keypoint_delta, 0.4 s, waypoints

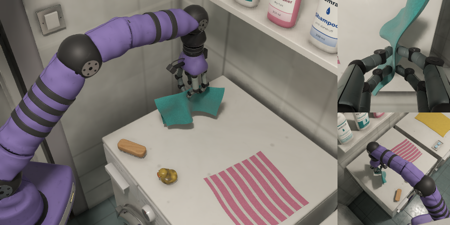R 59 774 875, 0 100 0, -62 0 78, 4, tips 18 -7 147, 18 13 147, -18 9 147, -18 -10 147. Camera 941, -1 71 71, 100 2 0

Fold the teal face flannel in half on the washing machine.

R506510495497500503502500496t500511495i500486494m500484493r500516493
